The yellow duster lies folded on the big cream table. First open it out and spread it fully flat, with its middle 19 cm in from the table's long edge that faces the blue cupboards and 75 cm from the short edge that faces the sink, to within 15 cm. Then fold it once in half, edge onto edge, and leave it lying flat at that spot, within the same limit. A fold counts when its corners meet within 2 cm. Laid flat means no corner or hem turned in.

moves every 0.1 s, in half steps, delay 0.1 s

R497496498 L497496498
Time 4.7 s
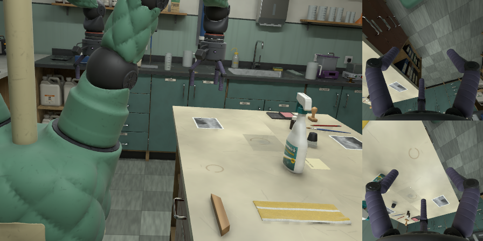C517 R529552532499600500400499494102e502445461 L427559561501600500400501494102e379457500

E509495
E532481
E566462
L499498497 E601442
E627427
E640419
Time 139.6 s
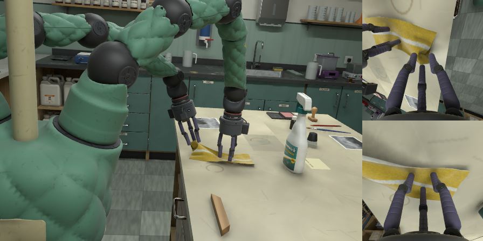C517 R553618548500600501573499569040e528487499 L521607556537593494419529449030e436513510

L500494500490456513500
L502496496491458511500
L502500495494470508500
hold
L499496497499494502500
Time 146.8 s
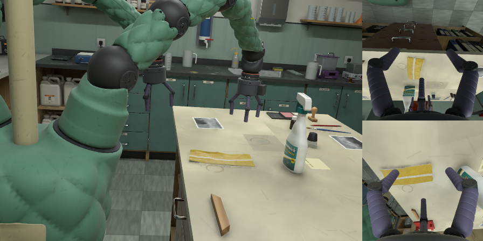C517 R567585562501600500592499540100e525480498 L484578554511599500445506584100e416477505

hold
hold
hold
hold
hold
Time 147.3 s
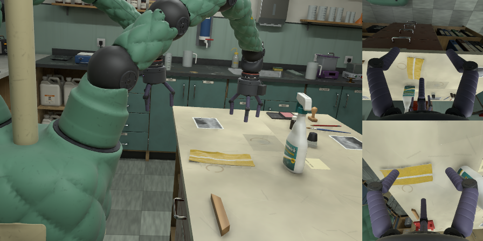C517 R567585562501600500592499540100e525480498 L484578554511599500445506584100e416477505

done
